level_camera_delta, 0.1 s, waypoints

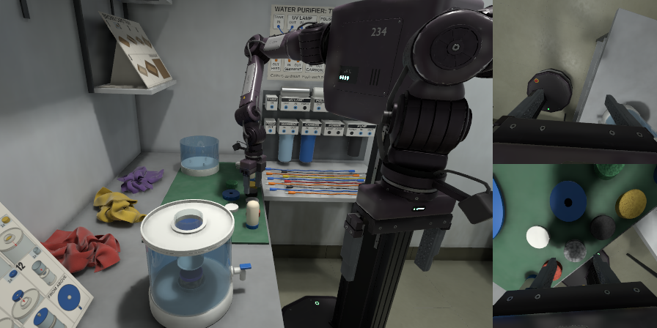R 40 477 977, 1 100 0, 59 0 81, 65. L 210 273 321, 0 100 1, -98 0 -19, 110. Base. Camera 1322, 1 36 93, 100 -3 0

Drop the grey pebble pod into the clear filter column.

R500510500500500500500 L500501499500501500500 B500500500
